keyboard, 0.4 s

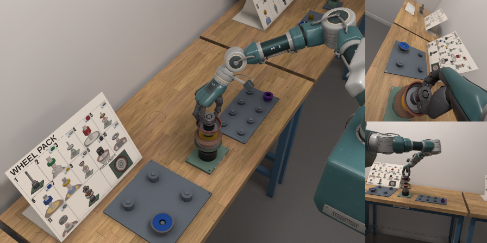R 73 1037 1001, 0 100 0, -86 0 -51, 34, tips 15 21 124, 24 69 126, 6 70 125, -10 43 56, -22 42 51. Base. Camera 1244, -1 73 69, 100 2 0

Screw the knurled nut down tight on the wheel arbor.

> q25 z6 thumb 0 -9 0 index 0 5 0 middle 0 6 0
